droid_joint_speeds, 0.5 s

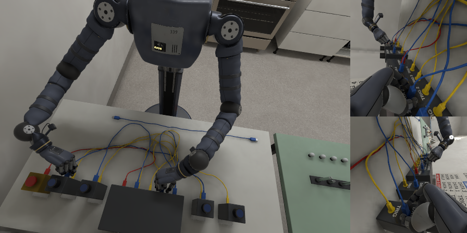R joints 29 40 -18 70 90 -65 -119, 624 -332 92, 64 7 -77, -10 99 0, 12, tips 17 29 124, 15 68 125, 7 45 64, -10 41 58, -22 42 52. L joints 32 20 -33 84 58 -56 -86, 627 78 93, 63 -5 -78, 10 100 2, 13, tips 18 -28 125, 15 -68 126, 7 -45 64, -10 -42 57, -22 -41 51. Torso joints 816. Base. Camera 697 85 850, -49 -1 -87, -14 99 7

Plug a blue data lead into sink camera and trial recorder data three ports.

[-0.45, 0.27, 0.15, 0.77, -0.16, 0.28, 0.67, 0.85, -0.003, 0.000, 0.000, 0.000, 0.000, 0.000, -0.001, -0.001, 0.007, 0.000, 0.000, 0.006, 0.000, -0.003, 0.006, -0.28, 0.24, 0.18, 0.62, -0.22, -0.14, 0.45, 0.85, -0.002, -0.001, 0.000, 0.000, 0.005, 0.000, -0.001, 0.002, 0.013, 0.000, 0.005, 0.008, 0.002, 0.004, 0.008, -0.001, 0.000, 0.000, 0.000]
